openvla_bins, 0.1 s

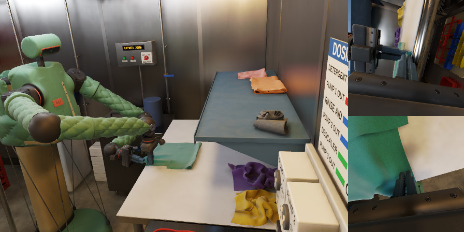R -120 243 1498, 8 94 34, -32 35 -88, 4. L -170 239 1513, 88 21 -43, -3 92 40, 2. Base. Camera 1646, -8 -94 -34

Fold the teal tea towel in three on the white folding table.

128 128 128 128 128 128 17 126 127 128 128 128 128 0 128 128 128
